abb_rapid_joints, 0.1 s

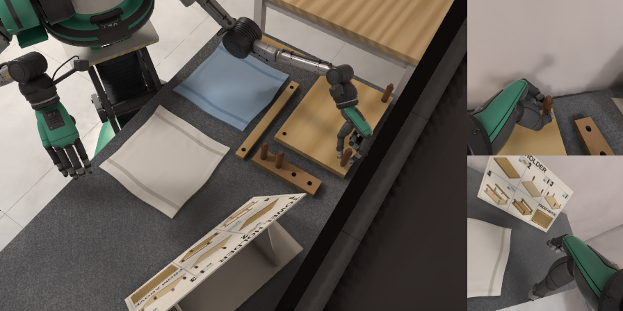R joints 70 63 -44 131 61 -95 56, 456 -198 213, 0 0 -100, 100 0 0, 96, tips 15 -12 123, 21 106 124, 4 106 125, -13 107 122, -28 104 102. L joints 49 24 14 59 38 -60 18, 701 431 68, 36 -54 -76, -84 -54 -2, 6, tips 15 -32 124, 16 -61 125, 7 -45 62, -10 -42 56, -22 -42 51. Torso joints 231. Base. Camera 1093 -113 1077, -46 23 -86, 46 89 0
T_ROB_R: MoveAbsJ [70.0,62.6,-44.1,131.2,61.0,-94.7,56.0], vmax, fine, tool0;
T_ROB_R: g_MoveTo 96.0;
T_ROB_R: Set_thumb [15.0,-11.9,123.1];
T_ROB_R: Set_index [21.1,105.6,124.2];
T_ROB_R: Set_middle [4.0,106.2,125.3];
T_ROB_R: Set_ring [-12.5,106.7,121.6];
T_ROB_R: Set_little [-28.2,104.3,102.2];
T_ROB_L: MoveAbsJ [48.9,24.5,14.2,59.5,37.8,-60.0,17.8], vmax, fine, tool0;
T_ROB_L: g_MoveTo 6.2;
T_ROB_L: Set_thumb [15.3,-31.9,123.7];
T_ROB_L: Set_index [15.9,-61.5,125.0];
T_ROB_L: Set_middle [6.8,-44.8,62.5];
T_ROB_L: Set_ring [-10.4,-42.1,55.8];
T_ROB_L: Set_little [-22.0,-42.4,50.7];
Set_torso [230.6];
Set_base [0.0,0.0,0.0];

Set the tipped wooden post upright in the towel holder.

T_ROB_L: MoveAbsJ [48.8,24.4,14.2,59.1,37.9,-59.6,17.4], vmax, fine, tool0;
T_ROB_L: g_MoveTo 0.0;
T_ROB_L: Set_thumb [16.1,-40.8,121.3];
T_ROB_L: Set_index [17.4,-52.2,122.1];
T_ROB_L: Set_middle [6.8,-45.0,63.2];
T_ROB_L: Set_ring [-10.6,-42.4,55.7];
T_ROB_L: Set_little [-21.6,-42.4,50.6];
Set_base [-0.1,-0.1,0.0];
